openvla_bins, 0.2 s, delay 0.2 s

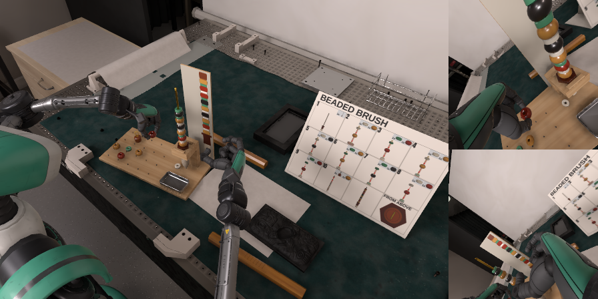R -28 -16 893, -66 -54 53, 75 -48 45, 28, tips 16 17 107, 16 77 108, 6 44 74, -10 40 66, -22 39 60. L -243 -55 1117, 1 69 72, -60 58 -55, 11, tips 15 -29 124, 15 -66 125, 7 -45 63, -10 -42 56, -22 -41 51. Base. Camera 1706, -1 -70 -72

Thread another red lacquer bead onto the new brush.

128 128 128 128 128 128 75 128 128 128 128 128 128 128 128 128 128 128 128 128 128 128 133 108 99 128 132 134 0 128 128 128 128 128 128 128 128 128 128 128 128 128 128 128 128 128 128
